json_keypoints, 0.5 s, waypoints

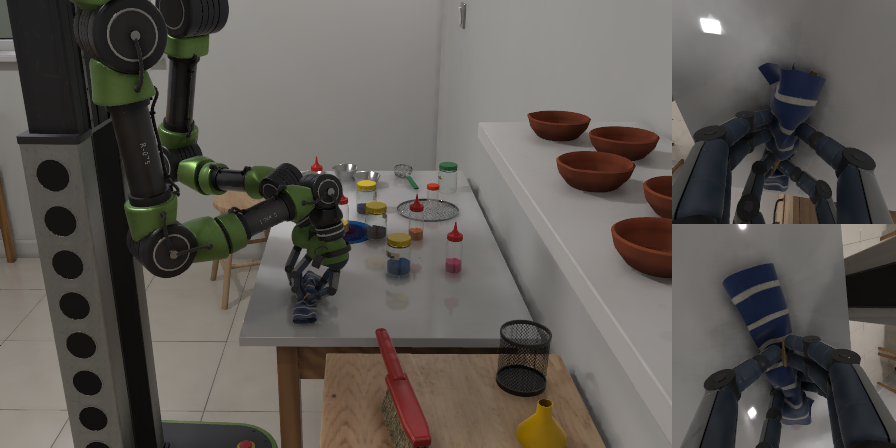R 341 -5 24, -42 -2 -91, -90 16 41, 3, tips 0 -11 144, 12 9 145, -12 10 146. L 341 54 18, -5 -18 -98, 100 7 -7, 24, tips 0 21 144, 12 -21 146, -12 -21 146. Base. Camera 507 -1347 728, -7 93 -37, 100 7 -1
{"right": {"points": [391.9, -2.6, 132.9, 351.6, -6.9, 19.3, 330.8, -3.2, 28.9], "thumb": [0.0, -10.8, 143.6], "index": [11.5, 9.5, 145.1], "middle": [-11.5, 9.7, 145.6]}, "left": {"points": [347.7, 75.6, 135.5, 363.4, 55.2, 16.2, 319.1, 52.1, 19.3], "thumb": [0.0, 20.8, 144.2], "index": [11.5, -20.9, 145.9], "middle": [-11.5, -20.8, 145.9]}, "base": [0.0, 0.0, 0.000]}

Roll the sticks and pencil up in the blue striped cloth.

{"right": {"points": [393.0, -2.5, 131.4, 351.3, -6.6, 18.5, 333.4, -3.4, 26.7], "thumb": [0.0, -6.1, 141.5], "index": [11.5, 4.9, 143.6], "middle": [-11.5, 4.9, 143.8]}, "left": {"points": [347.8, 75.6, 134.8, 363.1, 55.1, 15.5, 319.3, 52.1, 18.6], "thumb": [0.0, 21.3, 144.3], "index": [11.5, -21.0, 145.9], "middle": [-11.5, -21.0, 145.9]}, "base": [0.0, -0.1, 0.000]}
